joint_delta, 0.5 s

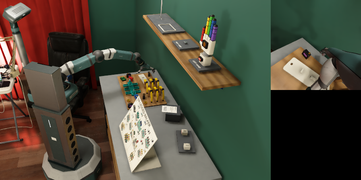R joints 42 68 42 37 13, 655 -501 79, 5 14 -99, 61 -79 -8, 96, tips 15 -36 106, 21 130 107, 4 131 109. Torso joints 602. Base. Camera -1180 -1104 1258, 76 29 -58, 36 -93 0

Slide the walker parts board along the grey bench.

R501547436514506500t500500500i500500501m500499500
